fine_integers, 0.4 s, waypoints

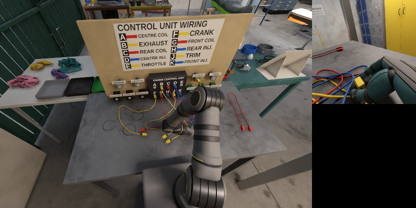R 373 -161 13, 48 -67 -57, -81 -58 0, 19, tips 16 17 104, 13 61 105, 6 37 62. Base. Head -8 49. Camera 16 148 706, 65 -9 -75, -14 -99 0
37337,-16077,1265,21901,-11241,11415,1899,1567,1736,10436,1302,6102,10546,567,3689,6226,0,0,0,-1413,8550

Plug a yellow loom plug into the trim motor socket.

37394,-16152,1136,21904,-11238,11429,1191,1285,2143,10437,1304,5467,10550,568,3690,6180,-3,2,-1,-1416,8550
